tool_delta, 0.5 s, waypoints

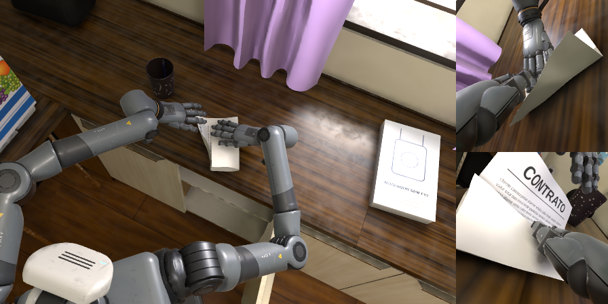R 94 1152 576, -19 98 7, -87 -20 45, 28, tips 58 103 74, 33 143 97, 6 153 102, -22 144 97. L -120 1031 583, -11 98 17, -94 -5 -33, 28, tips 58 -103 74, 33 -143 96, 6 -153 102, -22 -144 97. Camera 1883, 5 90 43, 100 -5 0

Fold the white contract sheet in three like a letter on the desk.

R500497504503501500485t500500500i500500500m500492508r501499501 L498472570498500493499t500500499i500500500m500500500
